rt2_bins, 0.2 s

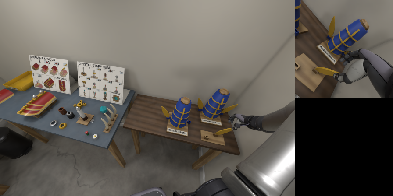R 323 -588 173, 1 3 -100, 88 -48 0, 34, tips 13 16 104, 20 63 105, 5 63 105, -8 34 55. Base. Head -15 46. Camera 129 -24 746, 67 -18 -72, -26 -97 0

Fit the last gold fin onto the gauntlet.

0 127 122 126 129 127 128 146 128 128 128 128 128 128 128 128 128 128 128 128 128 128 128 128 128
